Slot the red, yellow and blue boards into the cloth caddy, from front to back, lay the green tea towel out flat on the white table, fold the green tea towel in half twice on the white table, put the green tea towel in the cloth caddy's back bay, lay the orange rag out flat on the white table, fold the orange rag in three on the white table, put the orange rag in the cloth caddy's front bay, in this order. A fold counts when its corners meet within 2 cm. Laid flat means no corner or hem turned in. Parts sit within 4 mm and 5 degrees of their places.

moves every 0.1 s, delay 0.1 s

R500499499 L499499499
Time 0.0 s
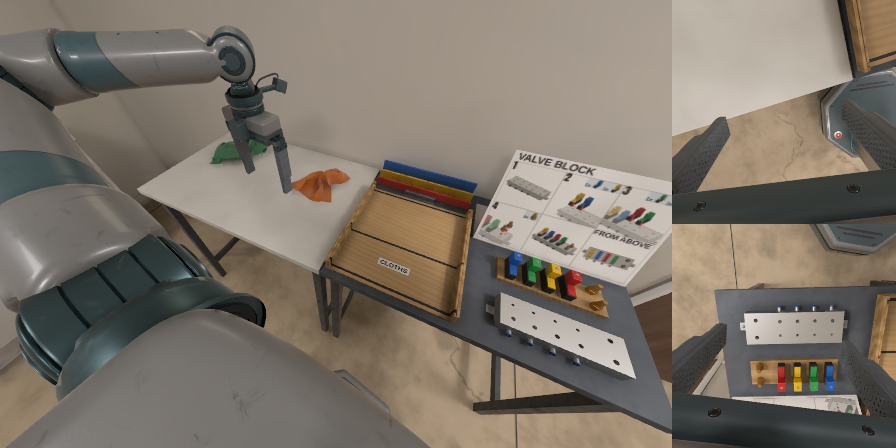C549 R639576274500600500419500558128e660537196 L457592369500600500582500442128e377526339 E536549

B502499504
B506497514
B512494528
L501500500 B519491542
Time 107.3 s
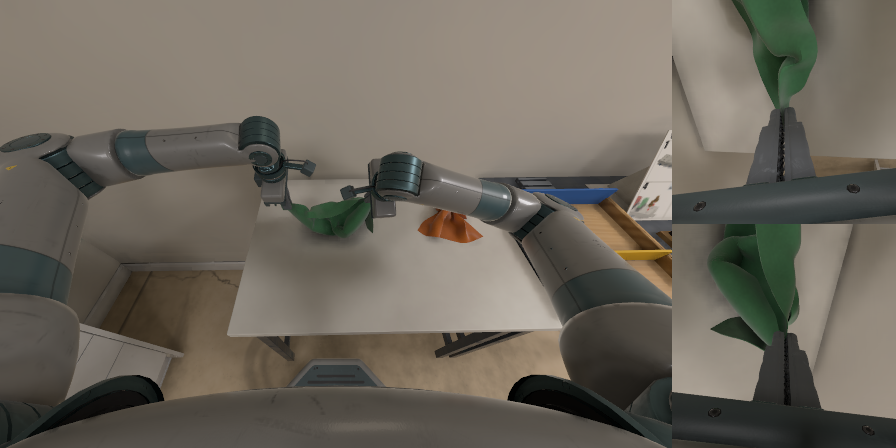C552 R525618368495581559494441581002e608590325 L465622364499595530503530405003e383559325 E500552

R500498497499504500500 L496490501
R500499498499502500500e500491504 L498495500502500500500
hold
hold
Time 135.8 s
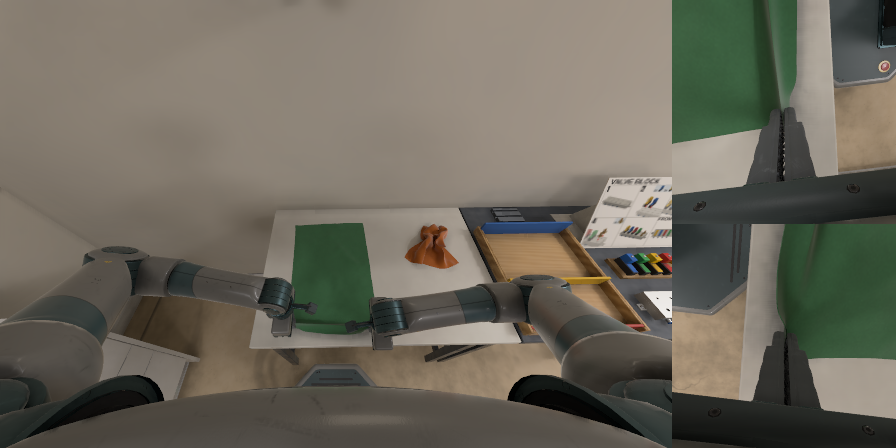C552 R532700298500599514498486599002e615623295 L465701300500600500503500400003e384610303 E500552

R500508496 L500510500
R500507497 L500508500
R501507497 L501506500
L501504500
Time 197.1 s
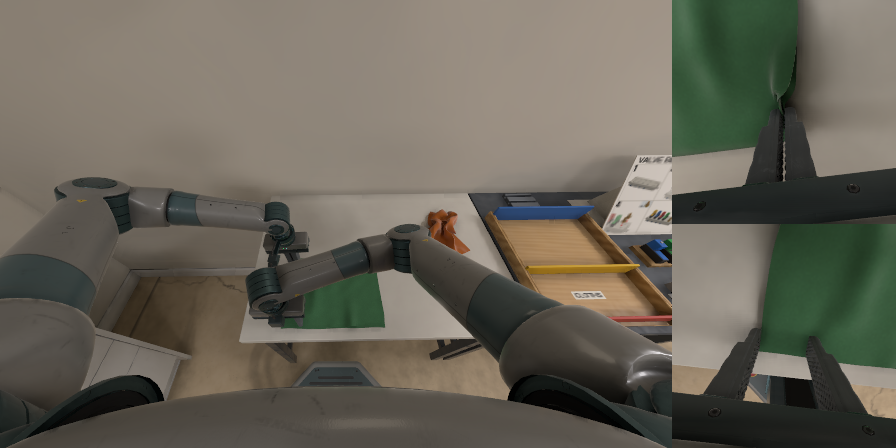C552 R467680297504600500600496503052e545613322 L467680344507600500400507497004e387580323 E500552

R501505500
hold
hold
R502505499501500499490
R502505499501500498490
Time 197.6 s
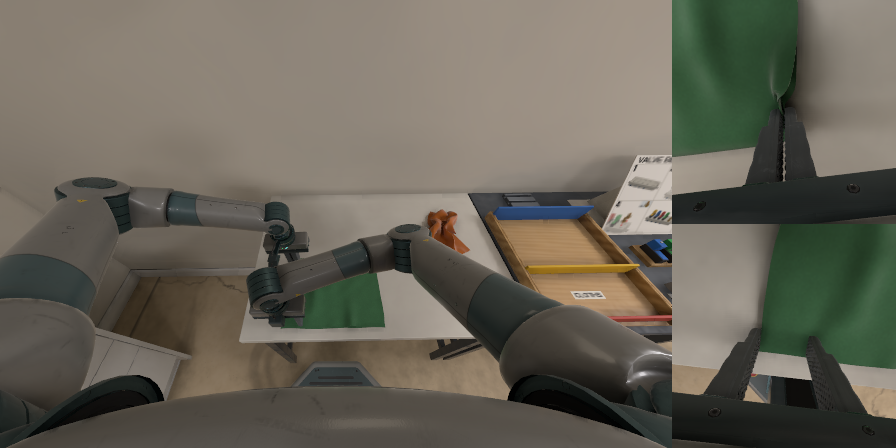C552 R467680297503600500600497503052e545614322 L467680344507600500400507497004e387580323 E500552

R503505499500500498490
R504505499500501497494
hold
R504505499500500498497
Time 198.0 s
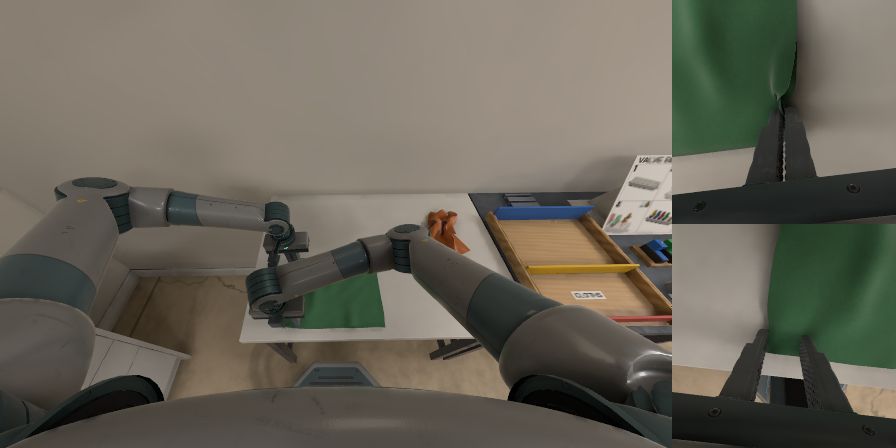C552 R467680297504600501600496503037e545613322 L467680344507600500400507497004e387580323 E500552

hold
hold
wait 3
R505505499500501498490
R505505499500501497490
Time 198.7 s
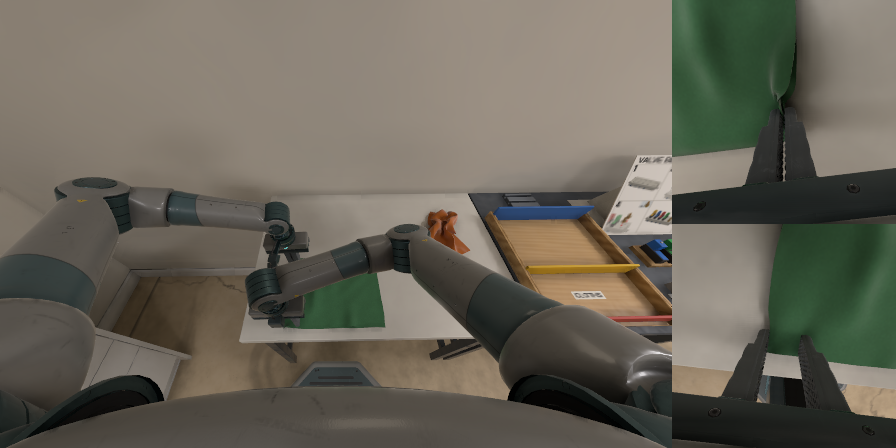C552 R467680297504600501600496503034e545613322 L467680344507600500400507497004e387580323 E500552

R506505499500500497495
R506505499500500496500
hold
hold
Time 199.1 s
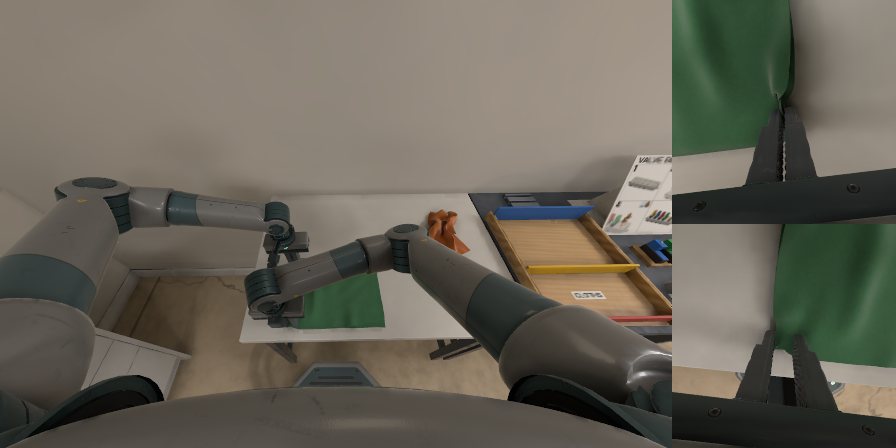C552 R468680297505600501600495503021e544613322 L467680344507600500400507497004e387580323 E500552

hold
hold
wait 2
R503505499500500499490
hold
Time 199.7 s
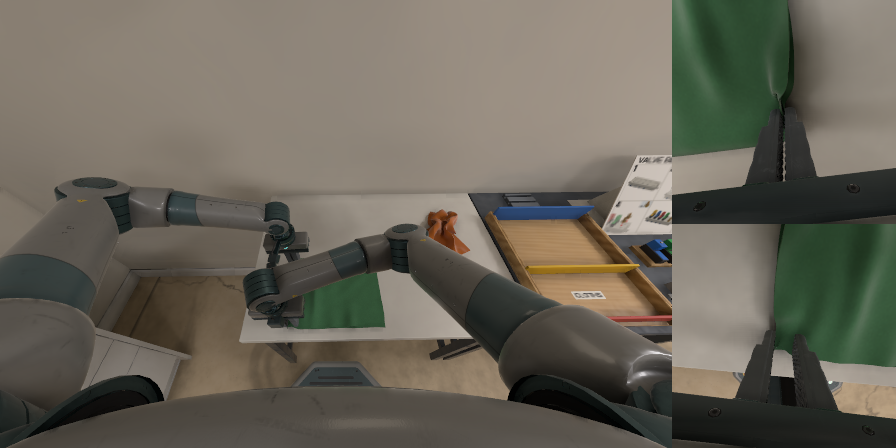C552 R468680297507600501600493503020e544613322 L467680344507600500400507497004e387580323 E500552

hold
R503505499500500499497
hold
hold
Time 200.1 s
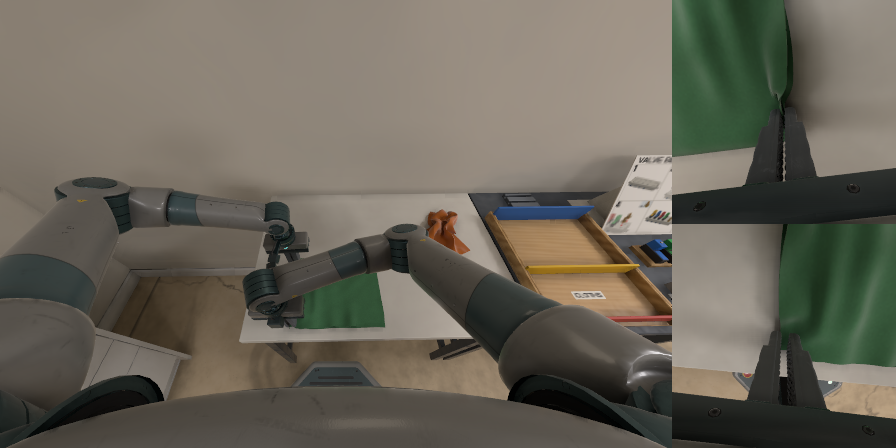C552 R468680297507600501600493503008e544613322 L467680344507600500400507497004e387580323 E500552

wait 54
R503504499
R503503499
R503502500e500498502
R502501500
hold
R501501499500500500495
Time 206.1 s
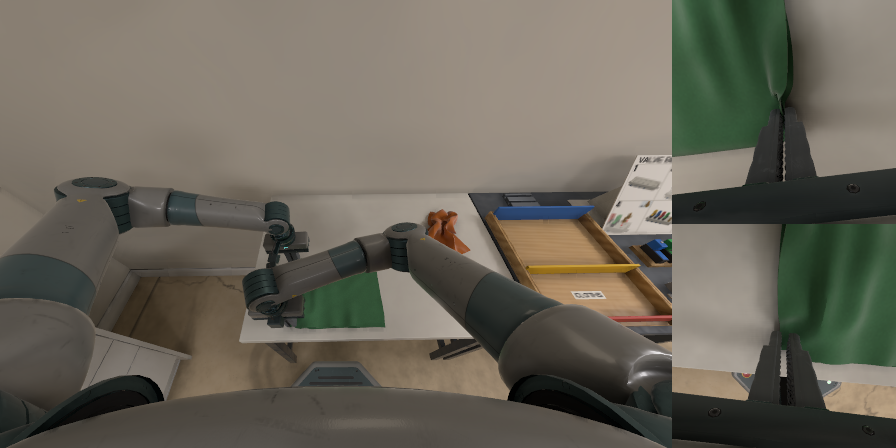C552 R468680297507600501600493503007e543612323 L467680344507600500400507497004e387580323 E500552

hold
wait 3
R502498500
R502495500500500501500
R503491500500500502500
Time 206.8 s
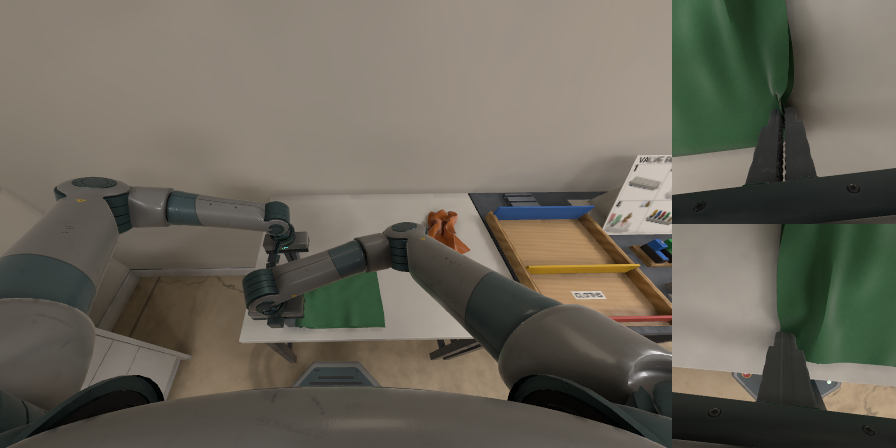C552 R468680297507600501600493503000e543612323 L467680344507600500400507497004e387580323 E500552

R503488500500500503500
R505488499499500503500
R506488498499500503500
R506489498500500503500
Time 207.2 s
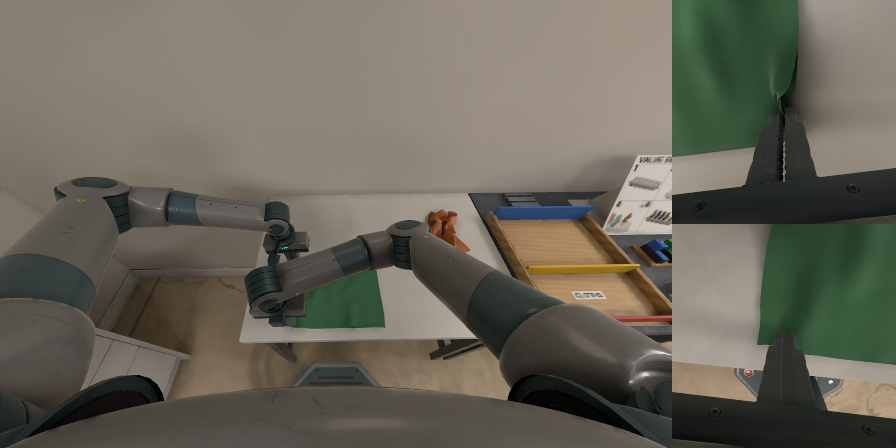C552 R469677297505600501600495503000e546611324 L467680344507600500400507497004e387580323 E500552

R505490498500500503500
R503493498
hold
R501498499
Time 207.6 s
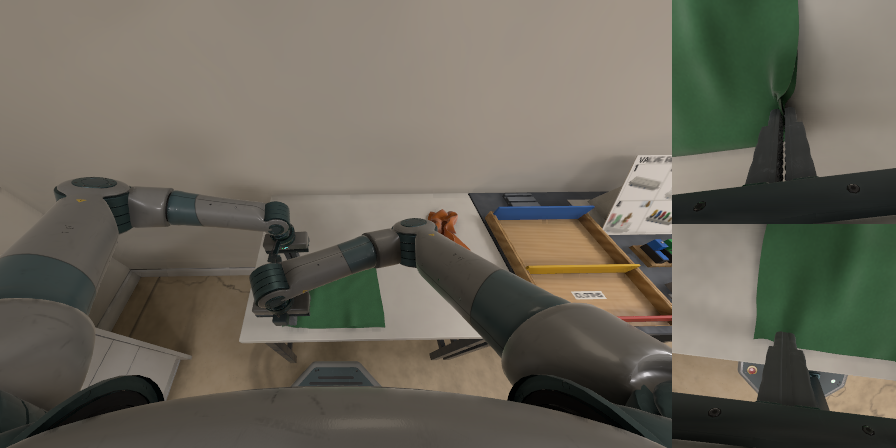C552 R470674296502600501600498503000e549611325 L467680344507600500400507497004e387580323 E500552

hold
hold
R501499499500500500540
R501499499500500500540
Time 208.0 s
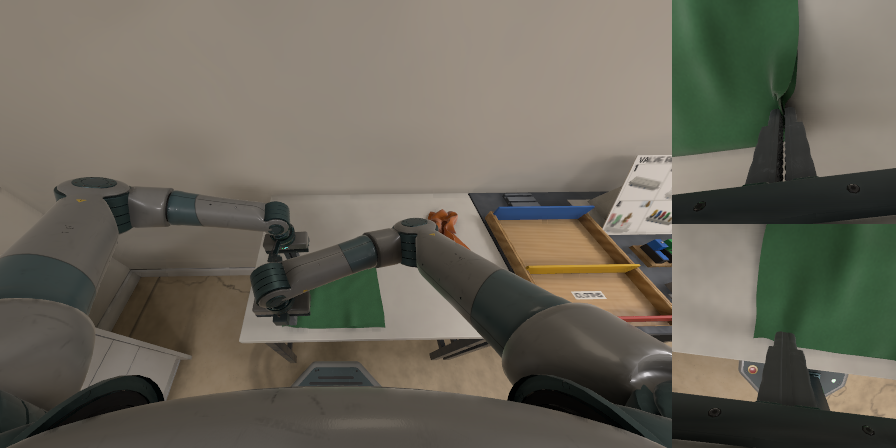C552 R470673296502600500600498503000e549611325 L467680344507600500400507497004e387580323 E500552

R501499499500500500536
hold
hold
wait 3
R504500500500500500518
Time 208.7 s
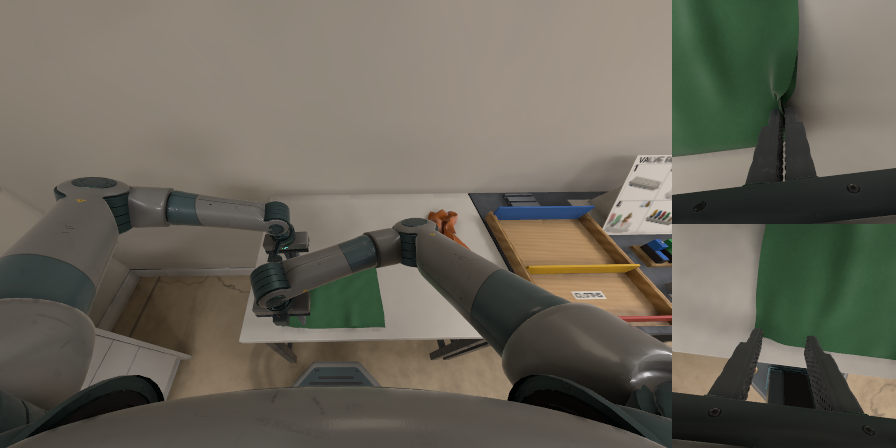C552 R471673296502600500600498503048e549611325 L467680344507600500400507497004e387580323 E500552

R508500500
R516500501500500501500
R523499501
R528498501
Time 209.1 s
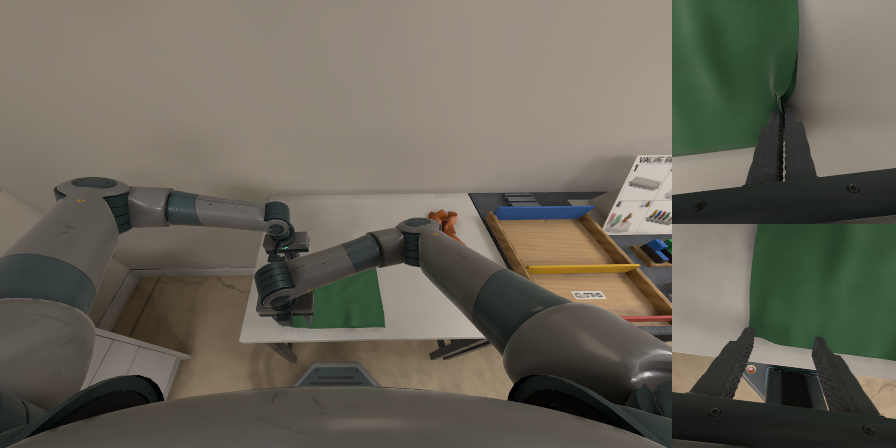C552 R473673296501600500600499503066e551611325 L467680344507600500400507497004e387580323 E500552

R531498501500500501500
R533499502
R535500502
R536502501
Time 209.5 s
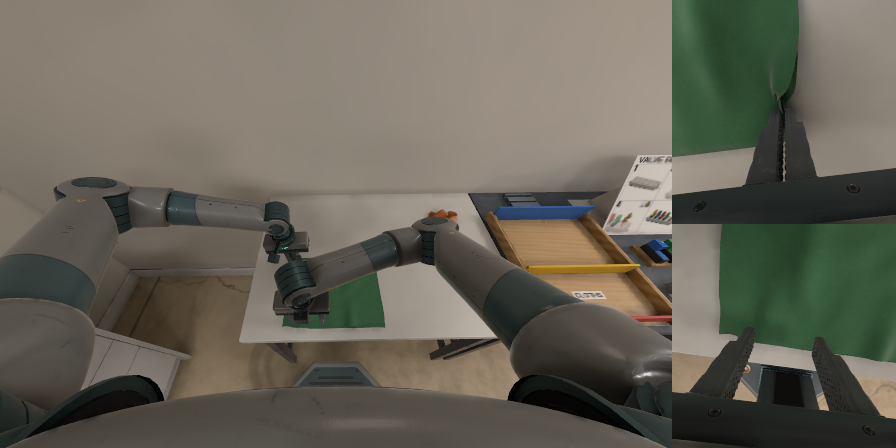C552 R483673297500600500600500503066e561611326 L467680344507600500400507497004e387580323 E500552

R536504501e538496500
R535505501
R532505502
R526504501
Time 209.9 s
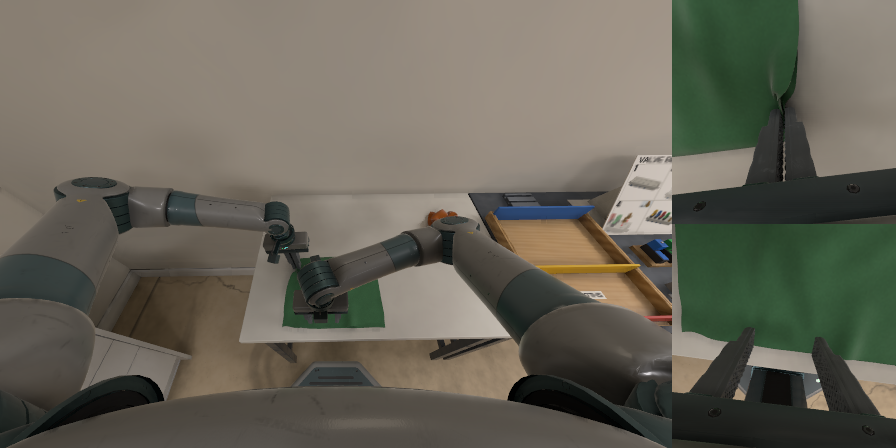C552 R494674298500600500600500503066e572610326 L467680344507600500400507497004e387580323 E500552

R519503501
R511502500
R506501500
hold
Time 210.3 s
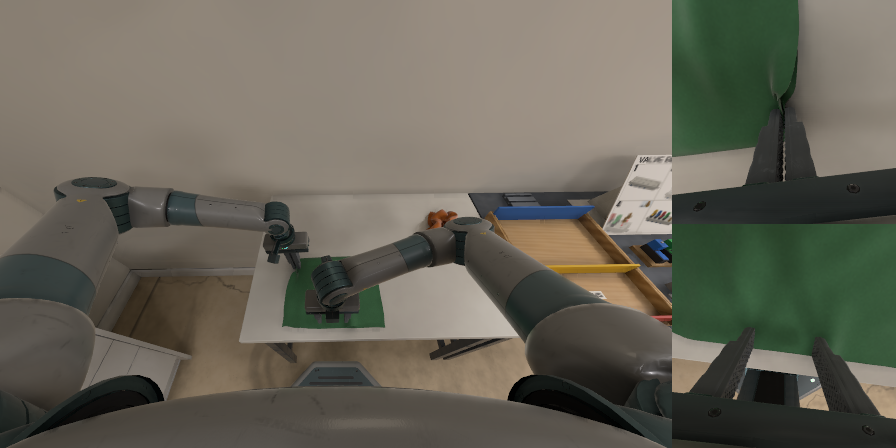C552 R499676298500600500600500503066e579610325 L467680344507600500400507497004e387580323 E500552

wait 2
R500501500
R500502500
R500504500
R500506499
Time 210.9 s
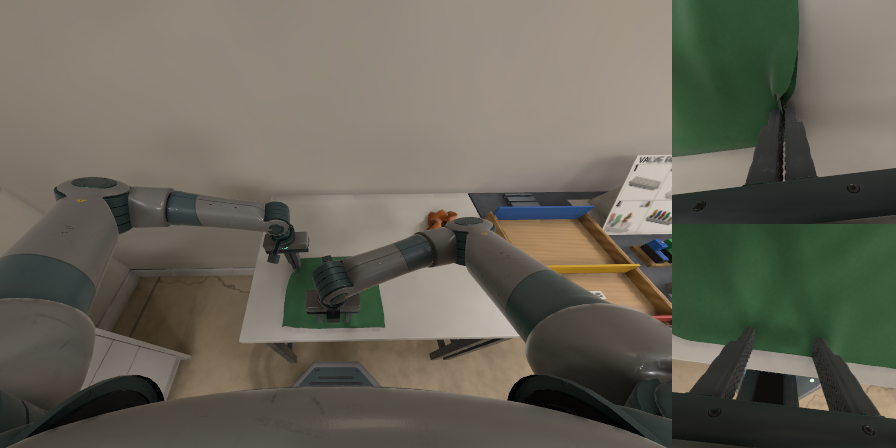C552 R500676299500600500600500503066e580610325 L467680344507600500400507497004e387580323 E500552

R500508499
R500510499500501501500
R500510499
R500509499
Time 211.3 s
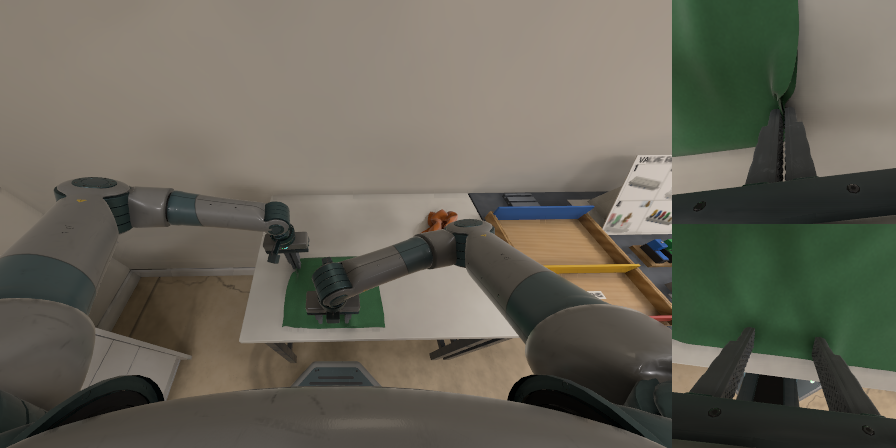C552 R500678299500600500600500503066e580611324 L467680344507600500400507497004e387580323 E500552

R500507499500500500500
R500505499
hold
hold
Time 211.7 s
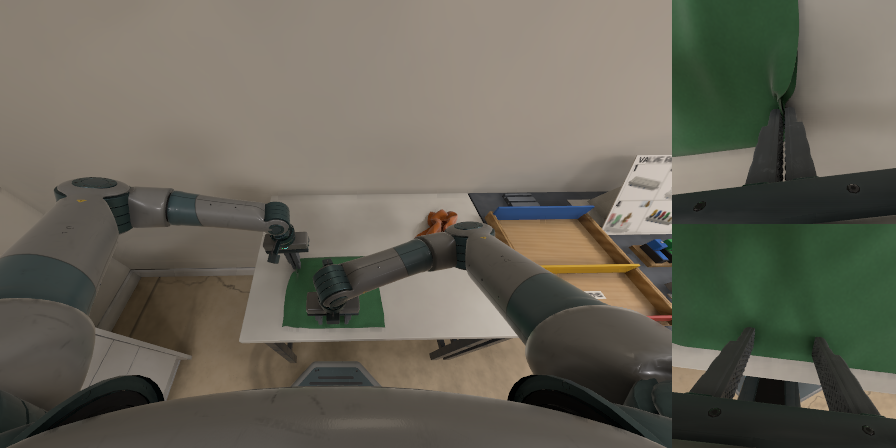C552 R499680299500600500600500502066e580612323 L467680344507600500400507497004e387580323 E500552

R500505499500500500494
hold
R500505499500500500494
hold
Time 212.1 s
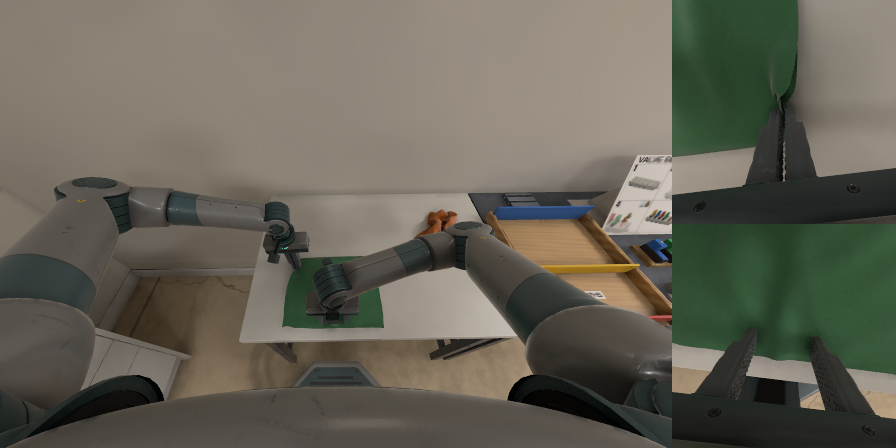C552 R499680299500600500600500502055e580612323 L467680344507600500400507497004e387580323 E500552

R501505499500500500494
hold
hold
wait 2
R501505499501500500493
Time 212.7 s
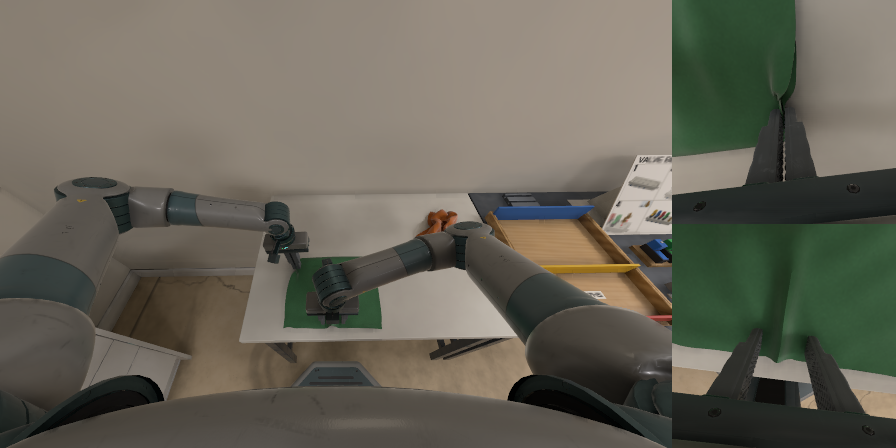C552 R499680299500600500600500502050e580612323 L467680344507600500400507497004e387580323 E500552

hold
R501505499500500500493
R501505499500500500500
R501505499500500500496
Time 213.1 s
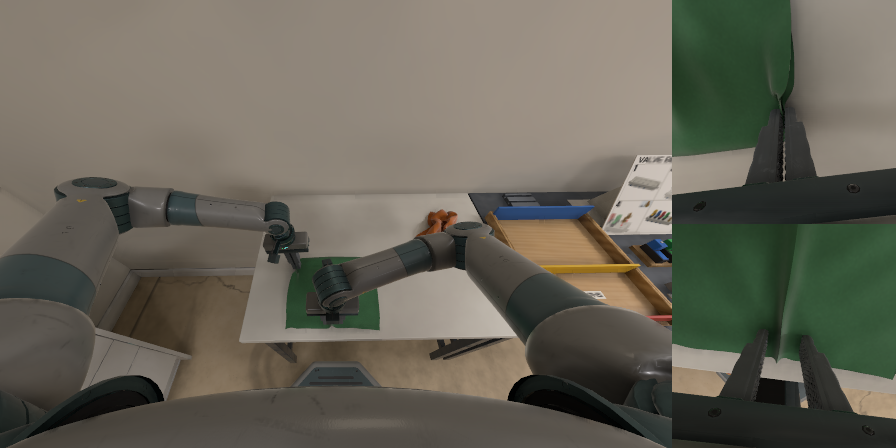C552 R499680299500600500600500502037e580612323 L467680344507600500400507497004e387580323 E500552

hold
R501505499500500500497
hold
hold
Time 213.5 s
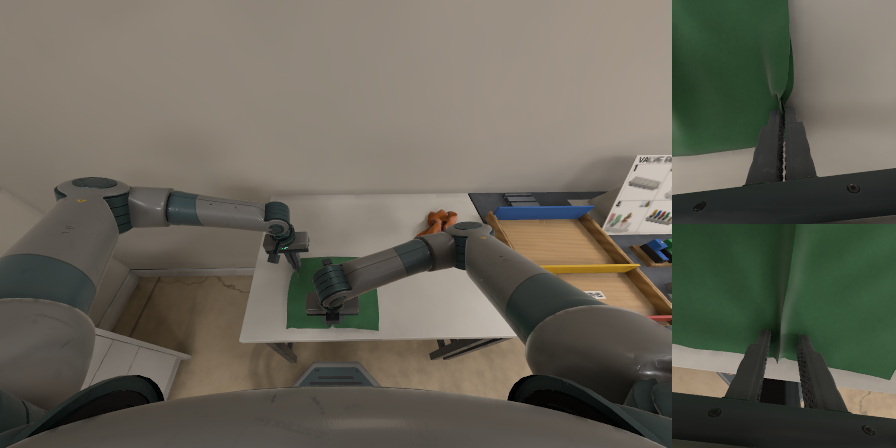C552 R499680299500600500600500502031e580612323 L467680344507600500400507497004e387580323 E500552

hold
R501505499500500500493
hold
R501505499500500500493
hold
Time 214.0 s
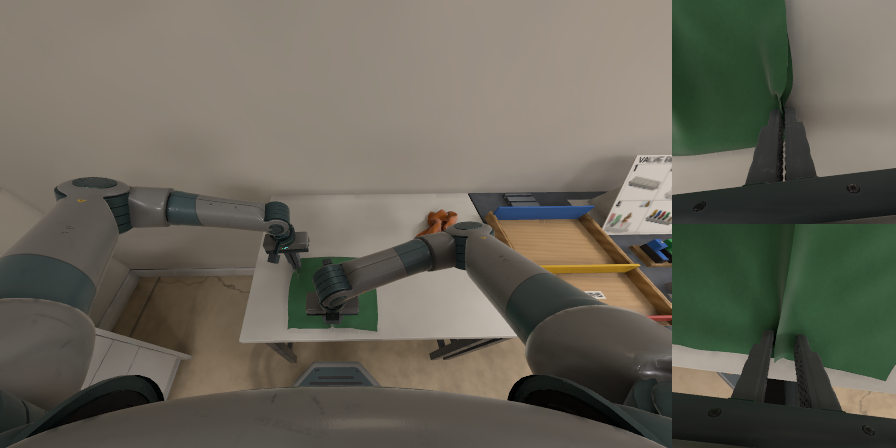C552 R499680299500600500600500502019e580612323 L467680344507600500400507497004e387580323 E500552

R501505500500500500497
hold
hold
hold
R501505499501500500491
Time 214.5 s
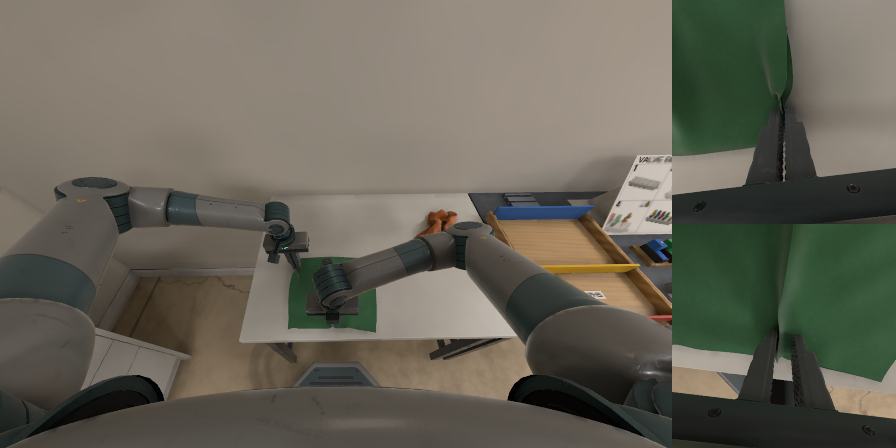C552 R499680299500600500600500502017e580612323 L467680344507600500400507497004e387580323 E500552

R501505499501500500491
R501505499500500500495
R501505499500500500495
hold
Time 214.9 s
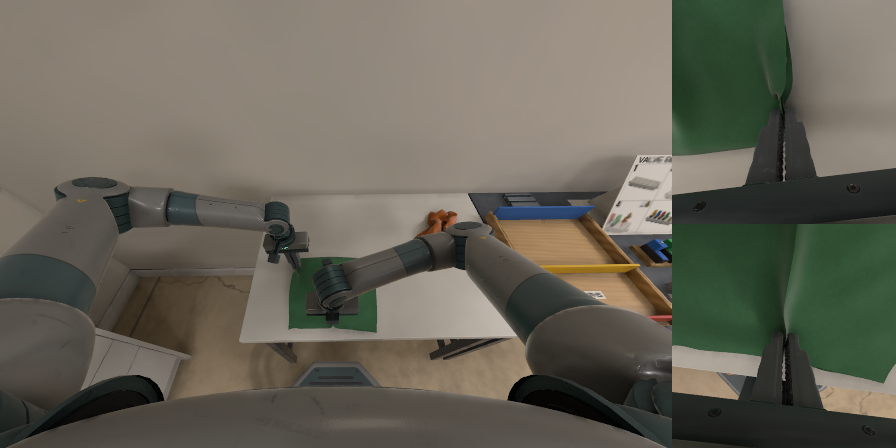C552 R499680299500600500600500502005e580612323 L467680344507600500400507497004e387580323 E500552

hold
hold
R502505499500500500490
hold
hold
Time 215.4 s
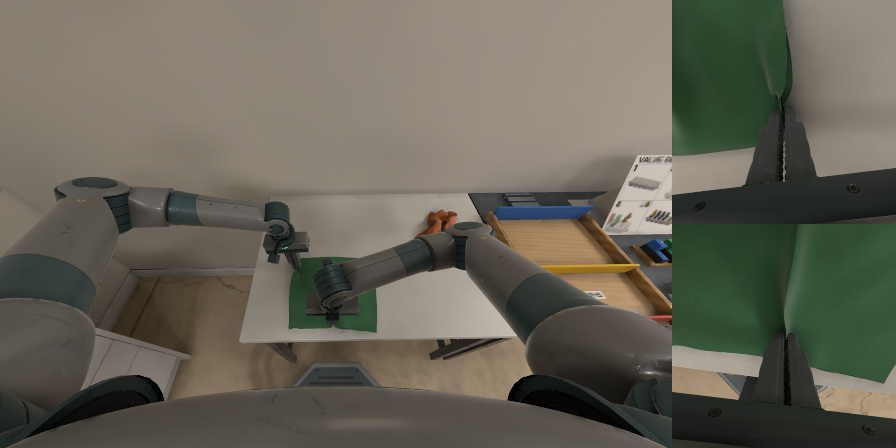C552 R499680299499600500600501502003e580612323 L467680344507600500400507497004e387580323 E500552

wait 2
L497500498
L496498498
L495496499
L495494499e497493501
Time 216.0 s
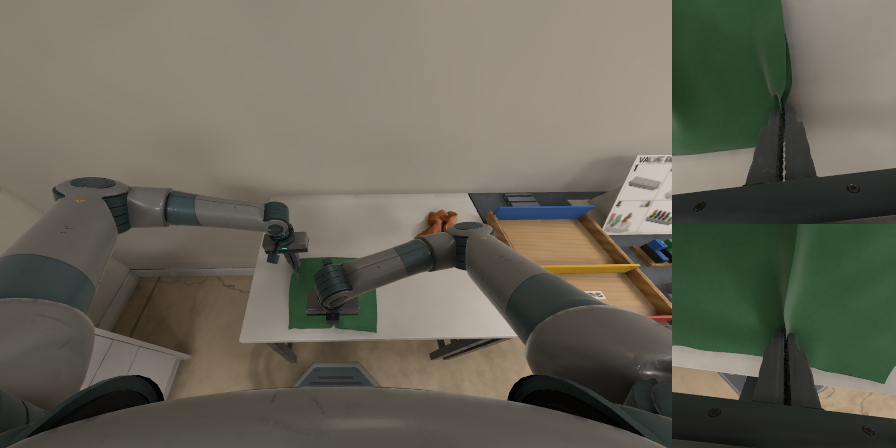C552 R499680299499600500600501502003e581612323 L466680344507600500400507497004e386580323 E500552

hold
hold
hold
hold
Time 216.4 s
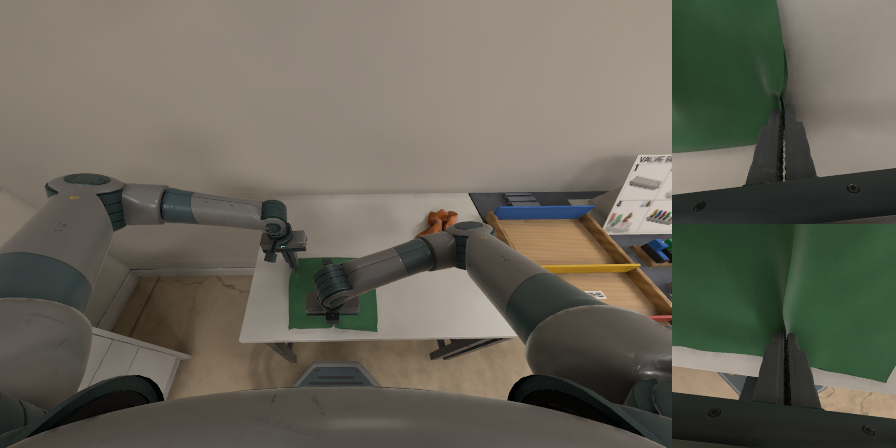C552 R499679299499600500600501502003e581612323 L465678344507600500400507497004e386577323 E500552

hold
hold
hold
L502499500
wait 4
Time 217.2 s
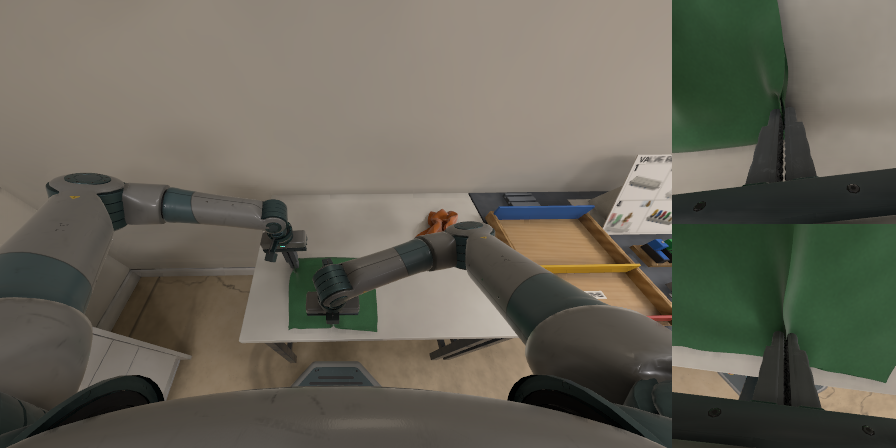C552 R499679299499600500600501502003e581612323 L465678344507600500400507497004e386577323 E500552

L500499499500500500540
L501499499500500500540
L501499499500500500540
L501500499500500500522
hold
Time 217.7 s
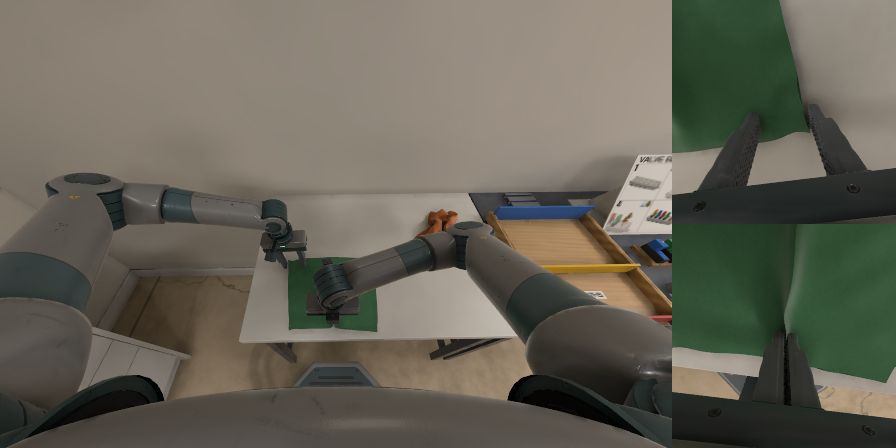C552 R499679299499600500600501502003e581612323 L465678344507600500400507497055e386577323 E500552

hold
L500497499
L500494499
L503488500501499501500
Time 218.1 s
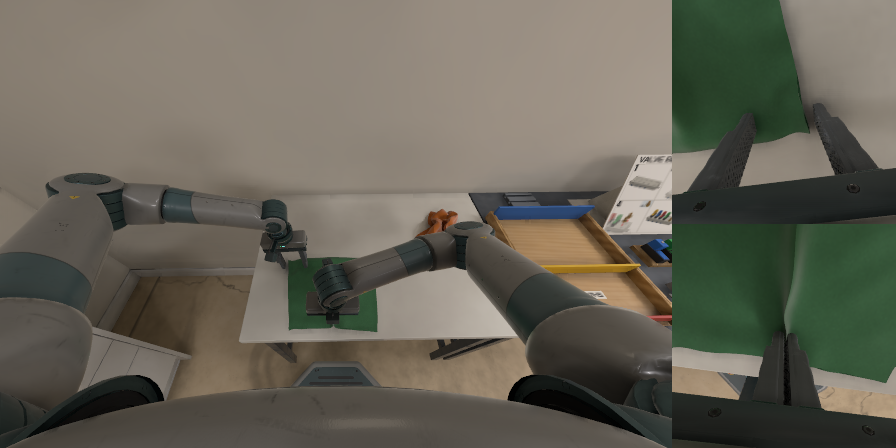C552 R499679299499600500600501502003e581612323 L465678344507600500400507497066e386577323 E500552

L507482501
L514479502501500502500
L522480502500500503500
L530484501500500504500
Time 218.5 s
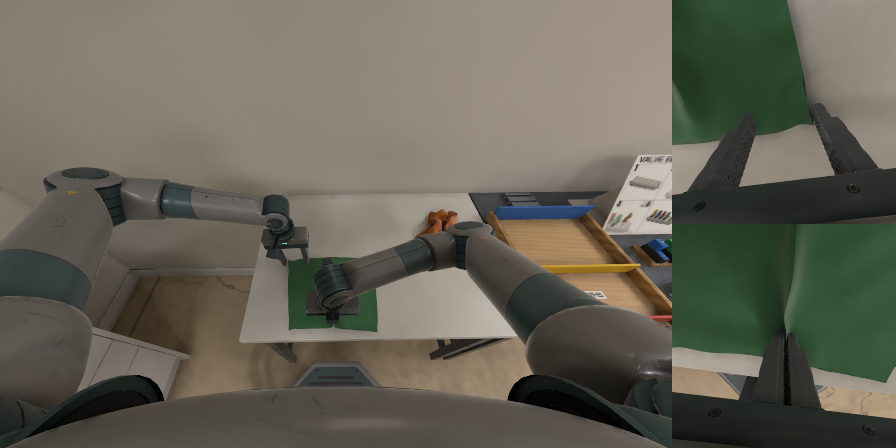C552 R499679299499600500600501502003e581612323 L468673345506600501400506497066e387575324 E500552

L535487500500500504500
L538490501500500504500
L540493501
L541497501500500502500
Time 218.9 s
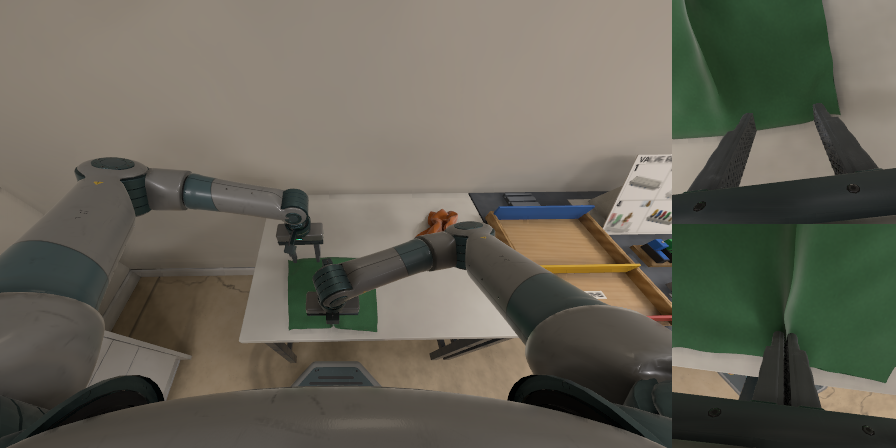C552 R499679299499600500600501502003e581612323 L478669345501600500400501497066e397574330 E500552

L540501500
L538503499
L536502499
L530502499
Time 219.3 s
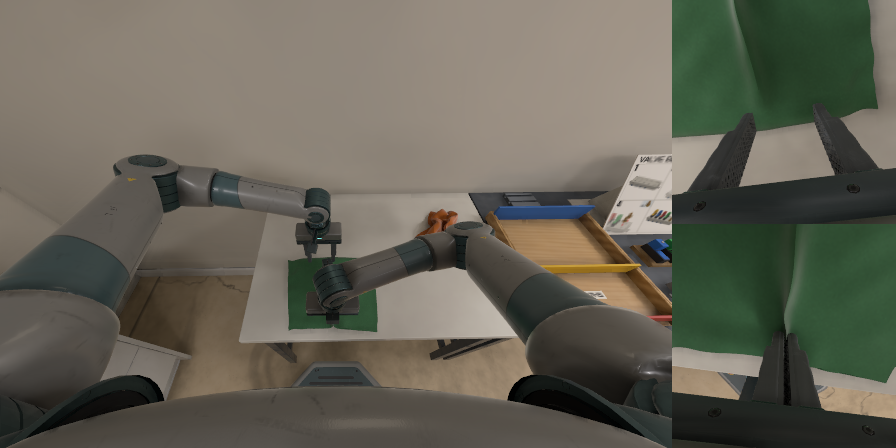C552 R499679299499600500600501502003e580612323 L490669345500600500400500497066e409576335 E500552

L523502499
L514502499
L508501499
hold
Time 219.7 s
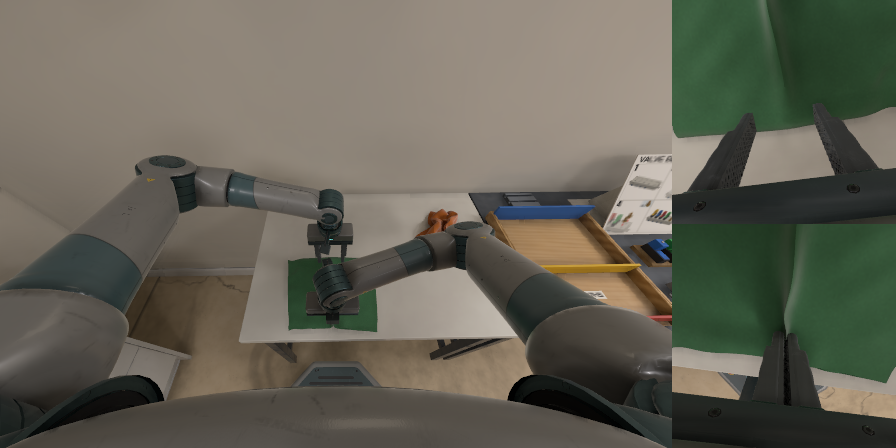C552 R499679299499600500600501502003e580612323 L497670345500600500400500497066e417577337 E500552

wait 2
L500500500
L500502500
L500506500
L499509500e502503499
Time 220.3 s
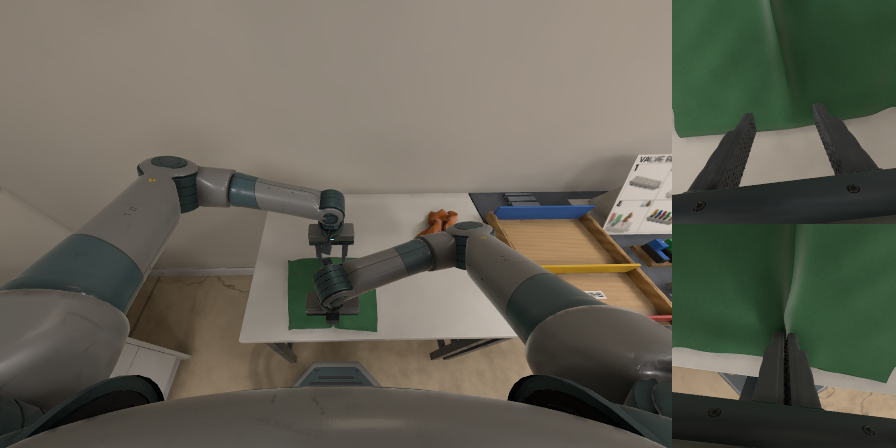C552 R499679299499600500600501502003e580612323 L498670345500600500400500497066e417578337 E500552

L499512499
L498513499
L498515498
L498515498
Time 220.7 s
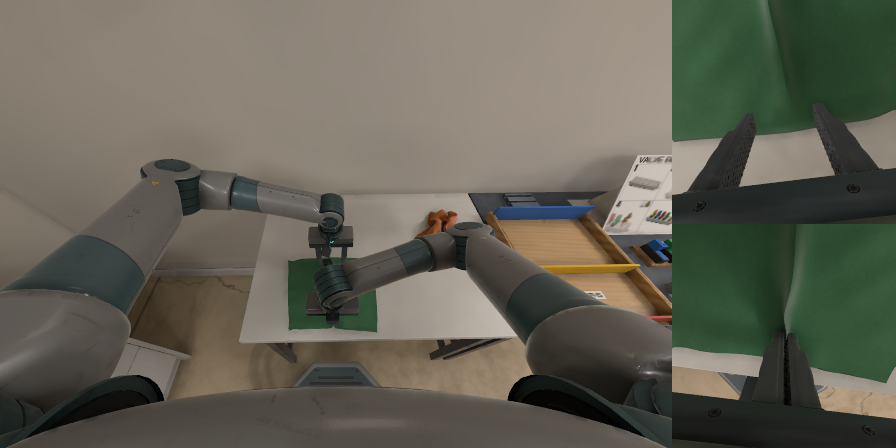C552 R499680299499600500600501502003e580612323 L497674345500600500400500497066e418580336 E500552

L498515498
L499513499
L500510499
L500507499
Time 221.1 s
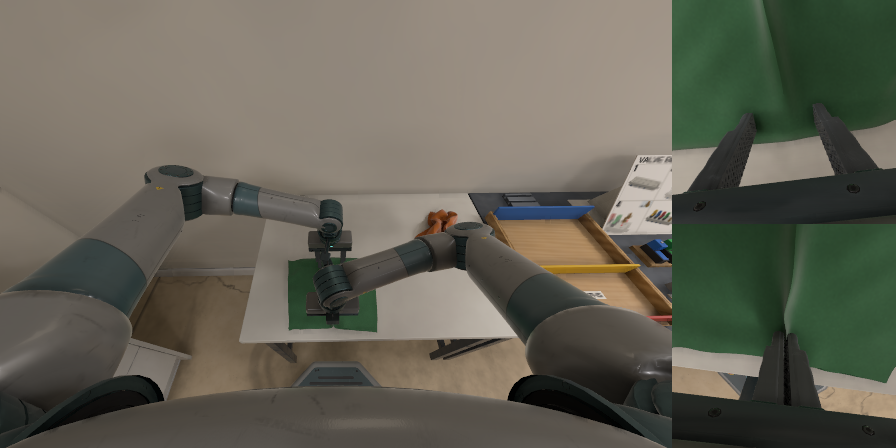C552 R499680299499600500600501502003e580612323 L497679345500600500400500497066e418583335 E500552

hold
hold
hold
L500504499499500500493
hold
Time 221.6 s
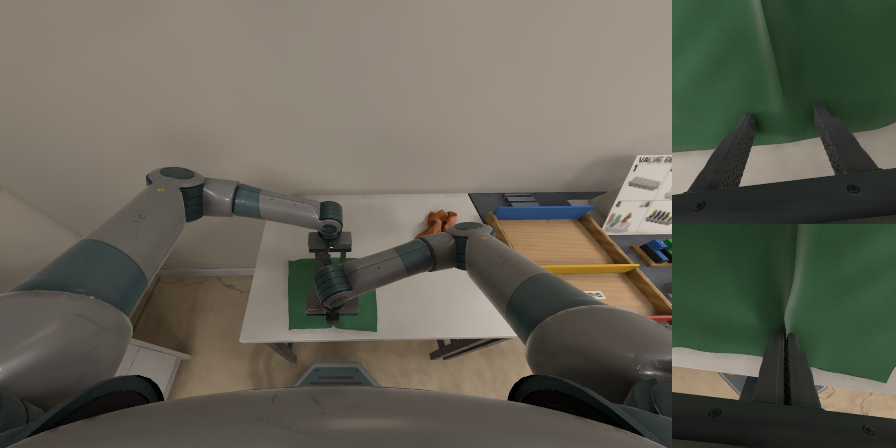C552 R499680299499600500600501502003e581612323 L497680345500600500400500497066e418583336 E500552

hold
L500504498500500500504
hold
L500504498500500500493
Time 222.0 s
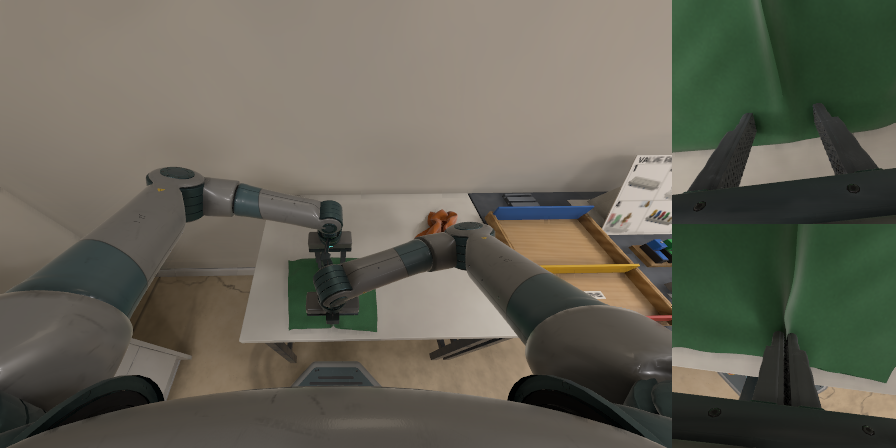C552 R499680299499600500600501502003e581612323 L497680346500600500400500497060e418583336 E500552

hold
L500504499500500500493
hold
hold
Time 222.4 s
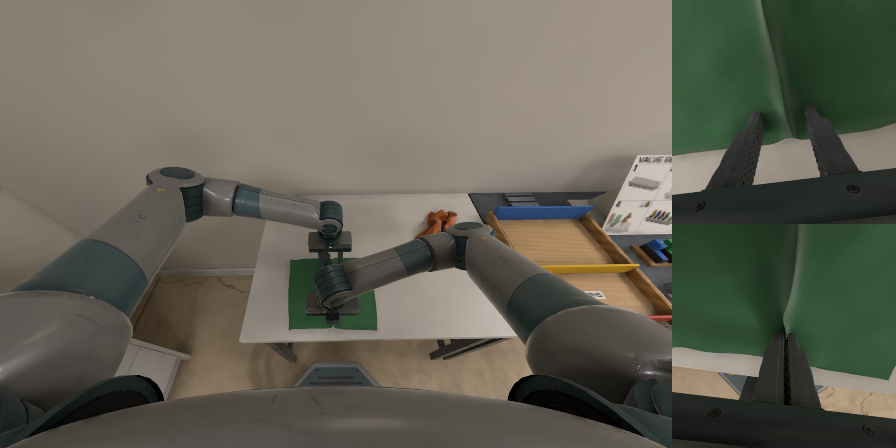C552 R499680299499600500600501502003e581612323 L497680345500600500400500497047e418583336 E500552

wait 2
L500504499500500500493
hold
L500504498500500500493
hold
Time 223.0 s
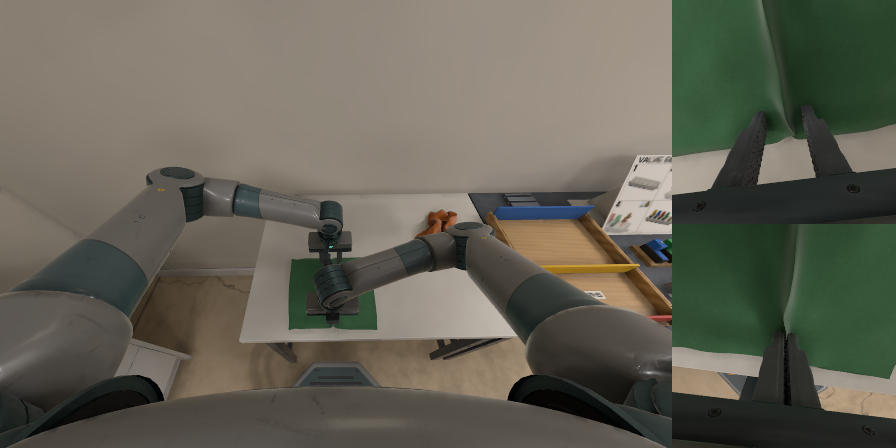C552 R499680299499600500600501502003e581612323 L497680345500600500400500497040e418583336 E500552

L500504498500500500493
hold
L500504499500500500497
hold
